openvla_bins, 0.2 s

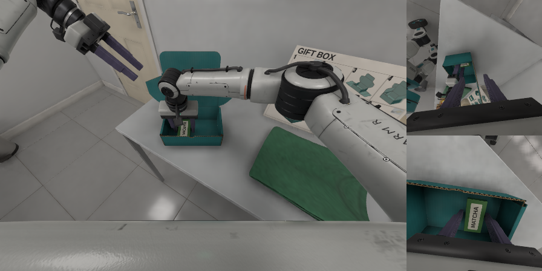R -83 -28 601, 0 44 90, -100 0 0, 66. L -236 -226 475, 62 46 64, 1 -81 58, 57. Base. Head 0 54. Camera 491, 0 -58 -81

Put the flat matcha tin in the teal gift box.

132 107 89 128 128 128 131 128 128 128 128 128 128 113 128 128 128 128 128
